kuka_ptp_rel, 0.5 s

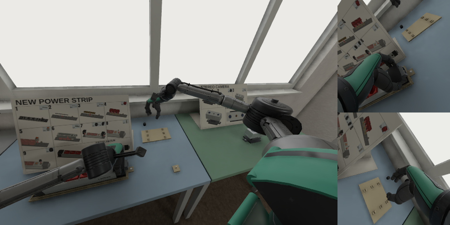R joints 88 65 -79 94 78 -55 13, 599 -299 144, 0 1 -100, 95 30 0, 42, tips 15 18 124, 23 75 126, 6 75 125, -10 40 66, -22 39 59. L joints 82 22 -91 111 36 -77 76, 458 -71 62, 2 -1 -100, -95 31 -2, 52, tips 15 -12 124, 24 -80 125, 6 -80 125, -10 -43 56, -22 -42 51. Torso joints 219. Base. Camera 144 -53 508, 66 -51 -55, -57 -82 9

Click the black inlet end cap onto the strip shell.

R: PTP_REL {A1 -0.01, A2 -0.04, A3 0.00, A4 -0.08, A5 0.03, A6 0.01, A7 -0.05}
R: GRIP(41.6)
L: PTP_REL {A1 -0.84, A2 -0.19, A3 -0.52, A4 -0.75, A5 -1.03, A6 0.73, A7 0.12}
L: GRIP(38.0)
L: SET_thumb({thumb_x -0.7, thumb_y -1.6, thumb_z 0.0})
